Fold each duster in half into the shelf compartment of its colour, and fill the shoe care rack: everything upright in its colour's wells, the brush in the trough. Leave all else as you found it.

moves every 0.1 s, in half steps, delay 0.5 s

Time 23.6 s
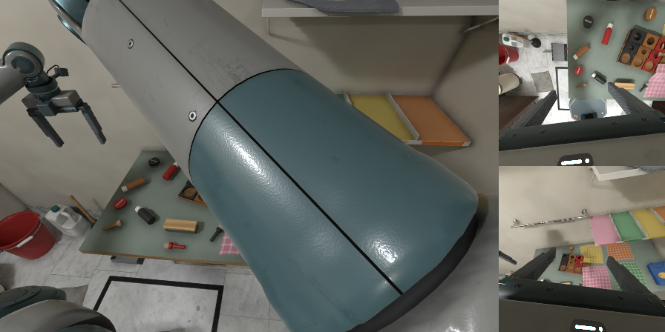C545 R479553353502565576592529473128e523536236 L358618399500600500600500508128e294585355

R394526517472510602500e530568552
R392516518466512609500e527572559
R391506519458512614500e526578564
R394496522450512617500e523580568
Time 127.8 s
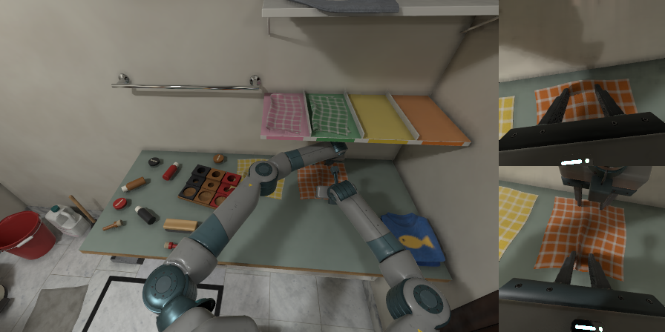C545 R579707413506577563600500491024e594656287 L586707460505586552600500491064e508649384

R503506498499500498495 L498504497
R503506498499502498495
R505506497 L498506497
hold
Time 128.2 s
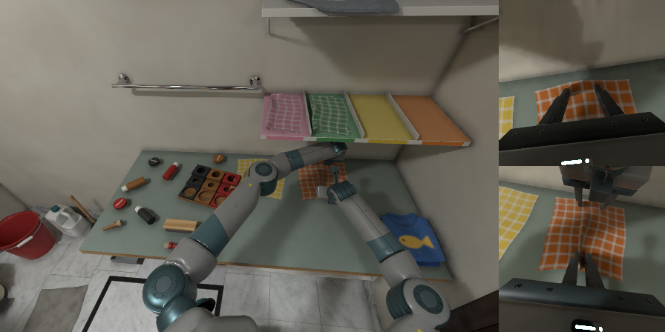C545 R579707413505577563600500491009e594656287 L586707460505586551600500491064e508649384

hold
hold
L498504497
hold
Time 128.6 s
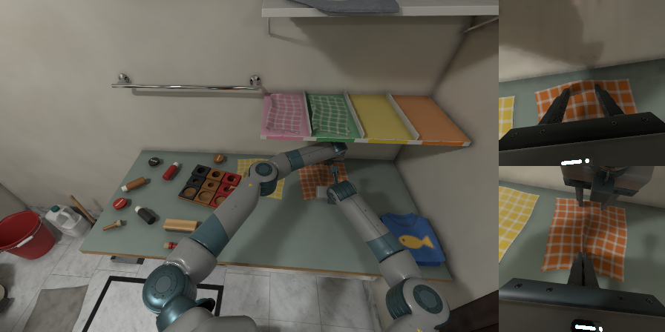C545 R579707413505577563600500491002e594656287 L586707460505586552600500491064e508649384

R505508497 L498506497
hold
R505506497
L498504497
hold
L498506497
hold
hold
L498504497
hold
L498506497
R505508497
hold
R505506497 L498504497
hold
L498506497
hold
hold
L498504497
hold
R505508497 L498506497
hold
R505506497
L498504497
hold
L498506497
hold
hold
L498504497
R505508497
L498506497
R505506497
hold
hold
L498504497
R505508497
hold
R505506497 L498506497
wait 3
R505508497 L498504497
L498504497500500500496
R505506497 L498506497
hold
hold
R505508497 L498504497498500501496
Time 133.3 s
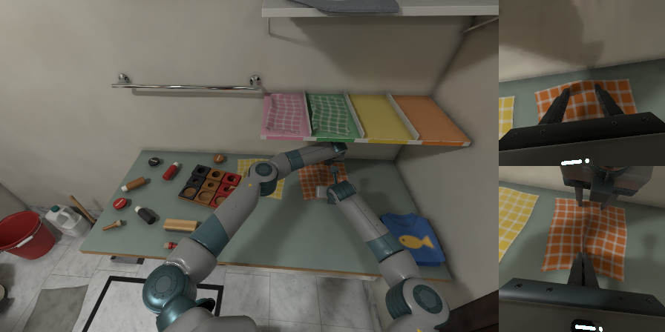C545 R579707413506577563600500491002e594656287 L586707460505586552600500491064e508649384

hold
R505506497 L499506498498500501495
hold
L498506497500500500494
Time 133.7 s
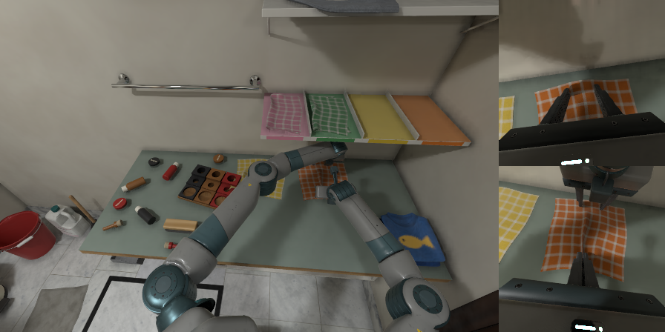C545 R579707413506577563600500491002e594656287 L586707459505585552600500491061e508649384

R505508497
L496504498500500500490
L498506497498500501490
R505506497 L499506498498500501492
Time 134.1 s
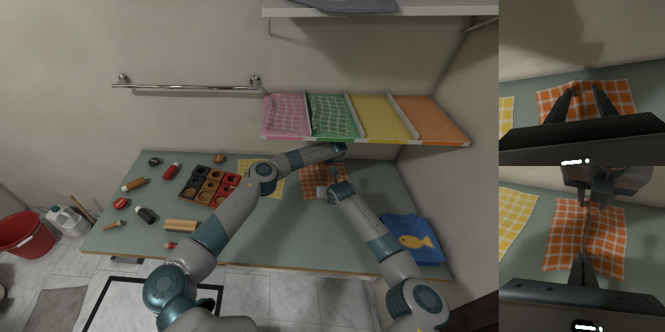C545 R579707413506577563600500491002e594656287 L586707459505586551600500491053e508649384

hold
L499504498500500500490
R505508497 L498504497500500500490
L496506498500500500492
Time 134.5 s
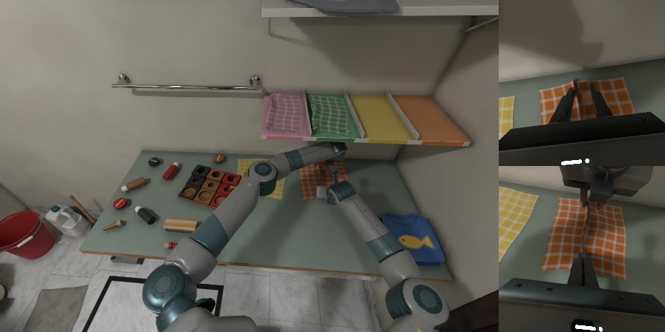C545 R579707413506577563600500491002e594656287 L586707459505585552600500491039e508649384

hold
R505506497 L497504499498498501492
hold
L499506498500500500495
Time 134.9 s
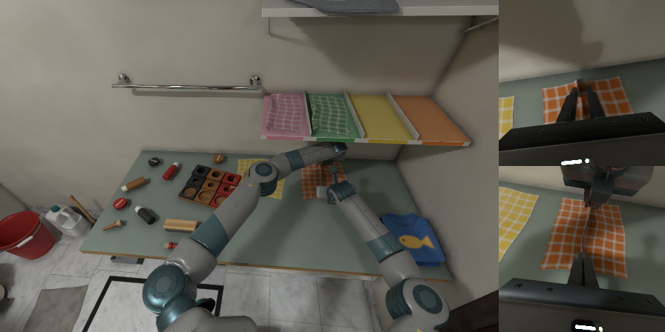C545 R579707413506577563600500491002e594656287 L586707459505585552600500491023e508649384

R505508497 L499506498500500500500
hold
hold
R505506497
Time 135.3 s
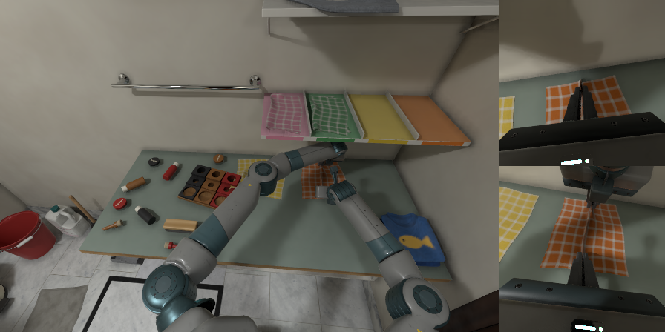C545 R579707413506577563600500491002e594656287 L586707459504586551600500491006e508649384

hold
hold
R503498498497500499510
R507498496497500499524
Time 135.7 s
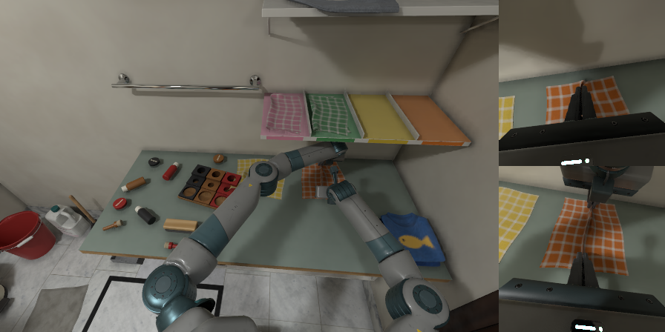C545 R579707413506577563600500491002e594657287 L586707459504586552600500491003e508649384

R509496496497500499500
R512496497499500498512
R517498496
R518500498500500500500
hold
R506502498
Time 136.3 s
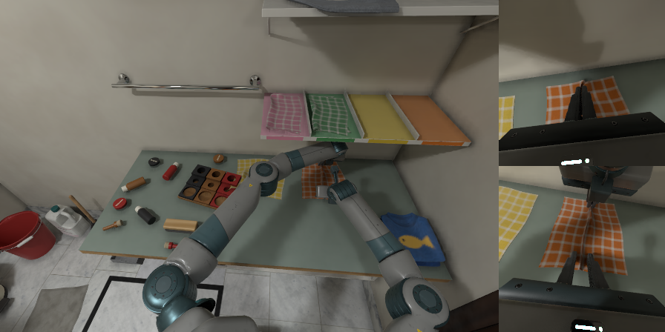C545 R580706413506578562600500491026e594656287 L586707459504586552600500491003e508649384

hold
hold
hold
R501502497
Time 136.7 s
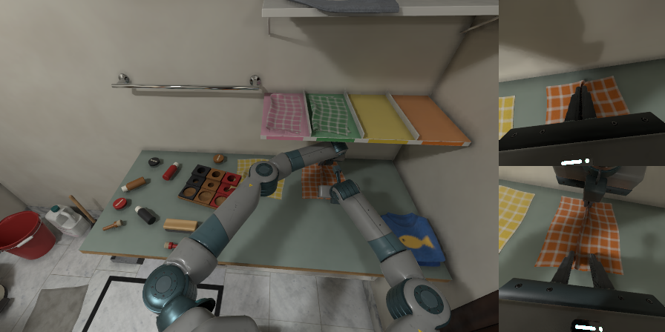C545 R582706413506578562600500491038e594656287 L586707459504586552600500491003e508649384

R501504497
R501506497
hold
R501508497
R501508497498500501496 L499504498
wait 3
R501506497499500498495
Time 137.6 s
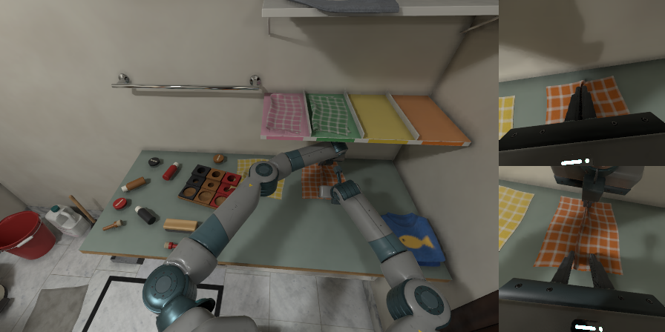C545 R582707413506578563600500491038e595657287 L586707459504586552600500491003e508649384

hold
R499508498498500501495
R499508498498500501500
R501506497498500501494
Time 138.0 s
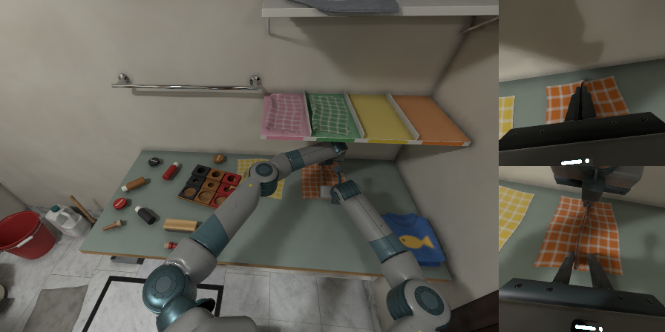C545 R582707413506578563600500491035e595657287 L586707459504586551600500491003e508649384

hold
R501508497499500498490
R501508497499500498490
R499506498498500501495
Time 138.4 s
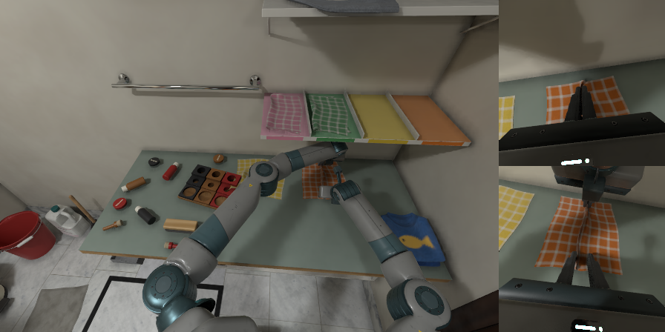C545 R582707413506578563600500491027e595657287 L586707459504586551600500491003e508649384

R499506498498500501500
hold
R501508497
hold
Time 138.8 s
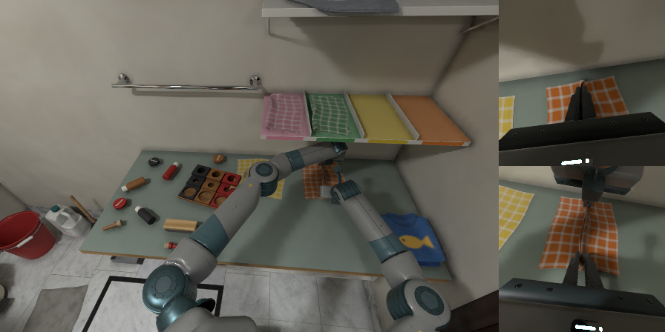C545 R582707413506578563600499491013e595657287 L586707459504586551600500491003e508649384

hold
hold
R501506497
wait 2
R499508498498502501495
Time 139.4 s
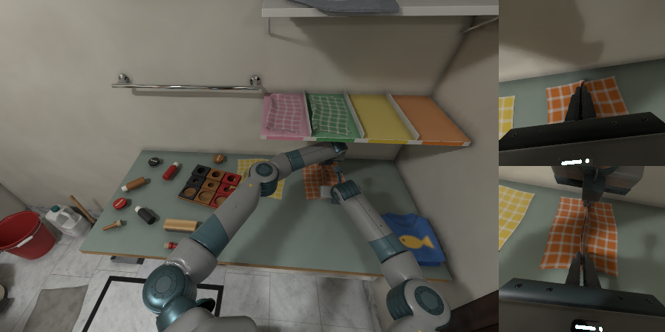C545 R582707413506578563600500491007e595657287 L586707459504586551600500491003e508649384

hold
hold
R499506498
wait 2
R501504497 L498502497501500497500
R501502497499500498500 L498500497498500494500
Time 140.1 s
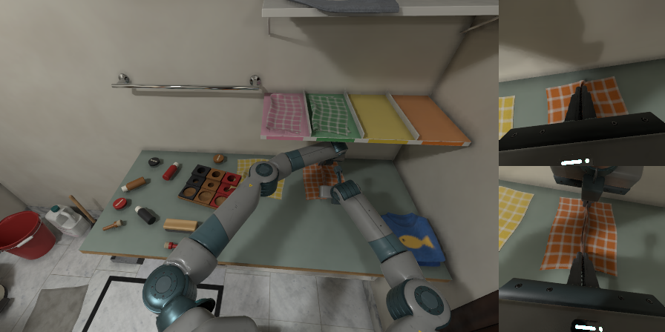C545 R583707413506578562600500491003e594657287 L586707459504586552600500491003e508649384

R499498496 L498496494498500489500
R498494494 L498492494497500485500
R498488494499500498500 L500486493498502482500
R497482492 L500482493498502479500
R497476492501498497500 L499478491497500478500
R499476491 L497478492497500478500
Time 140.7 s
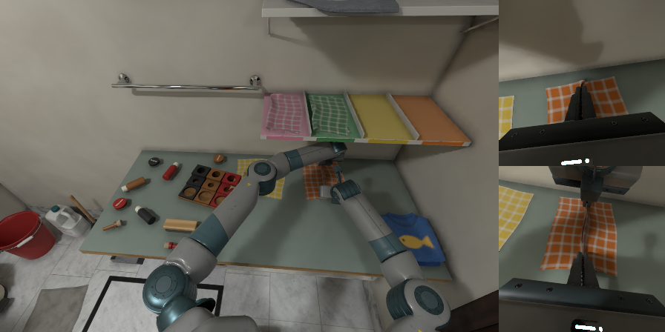C545 R583707413506578562600499491003e594656287 L586707459507586551600497491003e505649385

R500478493501500497500 L500480493497500478500
R500480493501500497500 L498480494497502478500
R499482491 L500480493497500478500
R499482491 L499478491496500476500
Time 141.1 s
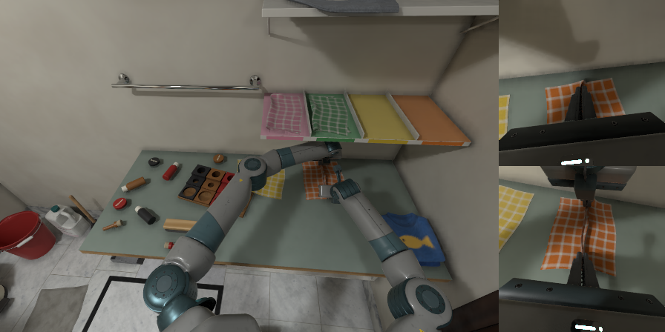C545 R582705412507578562600498491003e595655287 L586705459516585551599486491003e496649391

R500480488501500497500 L500478488498500475500
R500480488 L501478487499502477500
R497478485 L500480486497500478500
R499478484499500498500 L501480483497500478500
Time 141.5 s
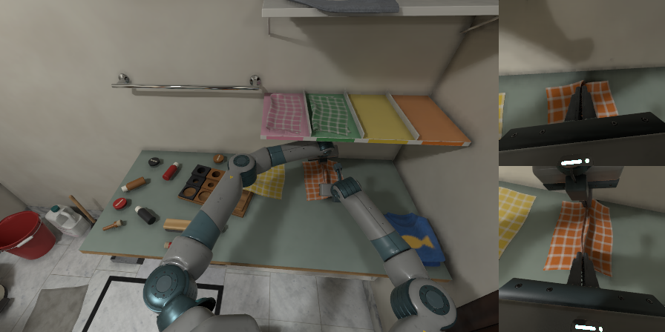C545 R582701411508578562600497491003e596653286 L586702458527583549596473491003e487649395

R500478481 L501480480497500478500
R500480481499500498500 L501478480499500477500e462508511
R500482481501500497500e509488489 L501478480497502478500
R500482481 L500478481497502478500
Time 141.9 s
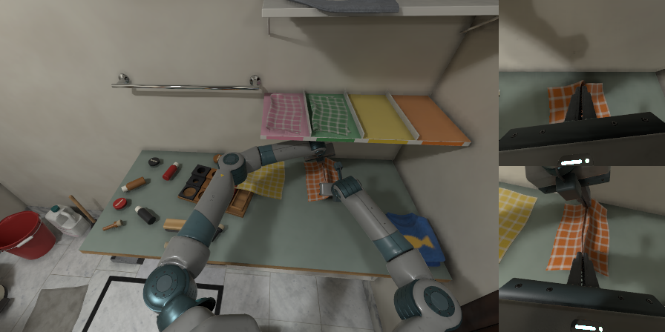C545 R582698410509578562600496491003e597651285 L586698456539579548591460491003e479650398

R500478481501500497500 L500478481497500478500
R500478481 L498480479497500478500
R500480481499500498500 L500480481499500477500
R500480481499500498500 L498480479499500477500
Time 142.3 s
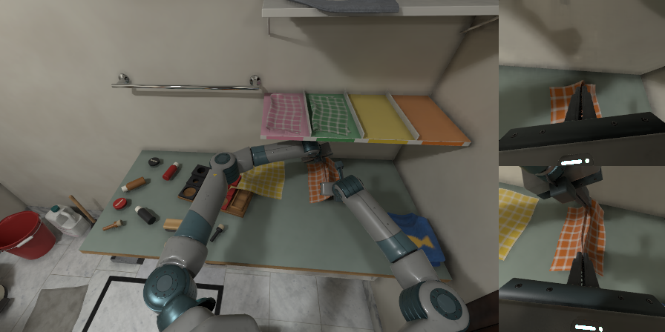C545 R582695407510578562599495491003e599649283 L586695454549573548585449492003e471651400

R498480482 L498478479499500477500
R500478481501500497500 L498478479497502478500
R499480477499500496500 L499478477497502478500
R499480472 L500480471497502478500
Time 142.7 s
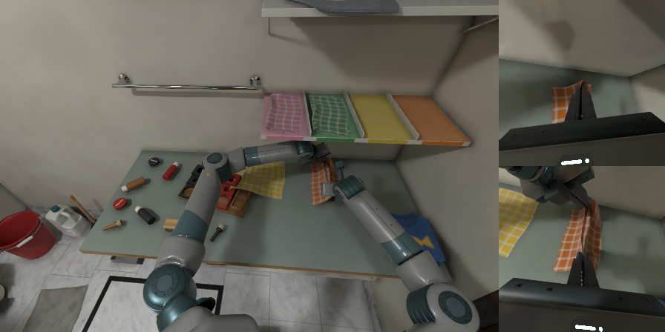C545 R582692404511578562599493491003e600646281 L586692451558567546578438493003e464653402

R497482463 L496484462499500484500
R495484456 L496484454
R494486444 L495488446499500496500
R494488437499500498500 L495488441
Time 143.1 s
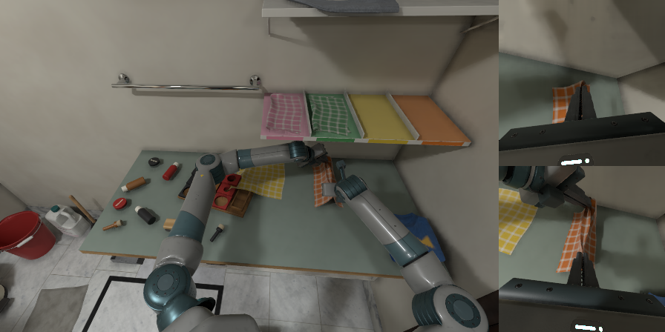C545 R582689401512578562599492491003e602644279 L586689448567559545569428493003e458656402

R495490434 L494488437
R495490434e530490459 L495486434
R495488434499500498500e527486461 L494488432499500498500
R493488435e527488458 L494488432
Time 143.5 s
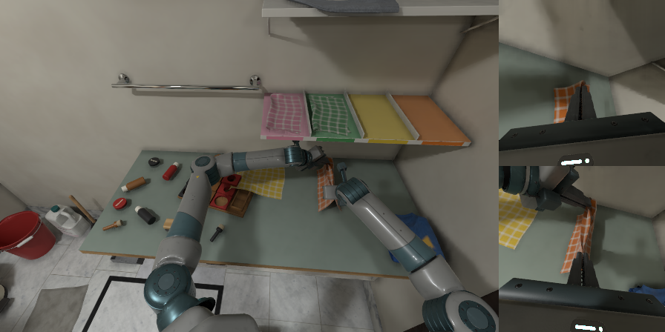C545 R582686394513578562599491491003e606642275 L586687441571555545564423494003e454658403

R492488433e526490459 L492488433
R495488431499500498500 L493488435
R495488431 L495488434e507494500
R495488434 L495488434502500499500e507494500
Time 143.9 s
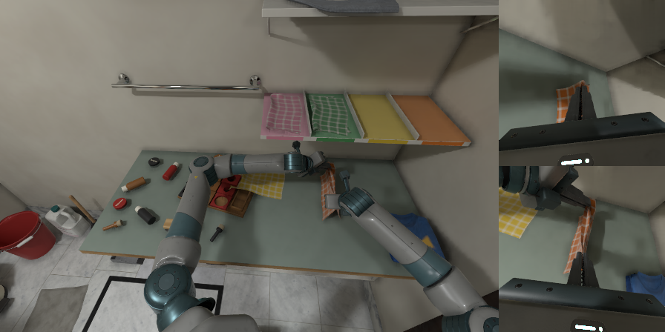C545 R581685384514577562599490491003e612640267 L585685430571554545563423494003e452658403

R495488434499500498500 L495488434
R495490434 L495488434499500498500
R495490434499500498500 L495488434499500498500
R497490433 L497488433
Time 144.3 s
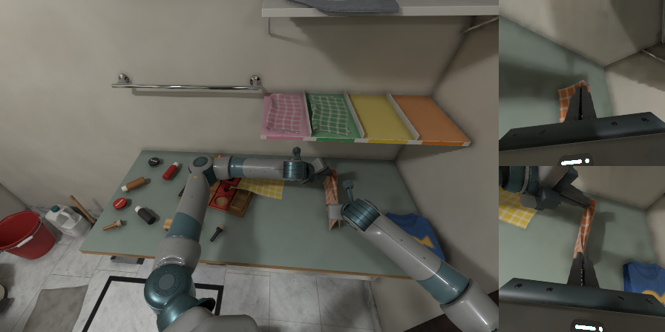C545 R580683372515577562599489491003e616638260 L583683419571554545562422494003e452658403

R495488434499500498500 L495488434
R495488434 L495488434
R493486435499500498500 L496486436
R494484437498500497500 L495486438501500497500e527490497
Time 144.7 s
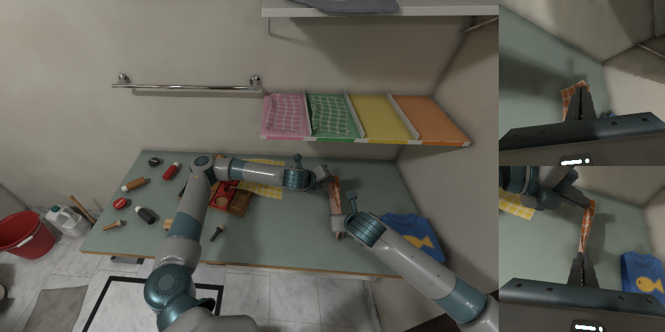C545 R579681361515577562599488491003e620637252 L583682408572553545562422494003e454657403

R497480445498500494500e508478468 L497480445e521490498
R500476452498500489500e503472476 L497472452499500496500e518488498
R499466462497500485500e497460488 L498462461498500494500
R502460470497500481500e491456497 L499456469499500491500
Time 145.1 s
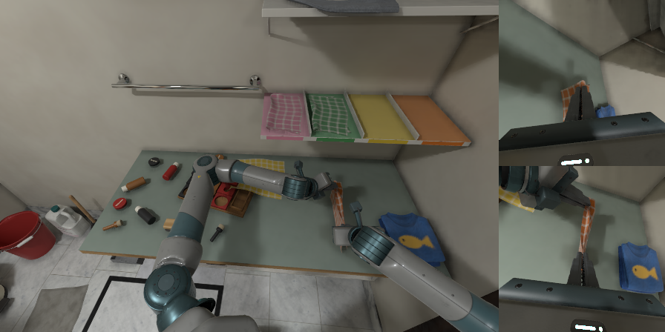C545 R578680350516577562599487491003e623635245 L582680397572553545562421494003e458657402

R502454474497500478500e487450499 L501452473499500491500
R502452477497500478500 L502450477499500491500
R498452479498500479500 L501452480499500491500
R500458481498500482500 L501458480499500491500
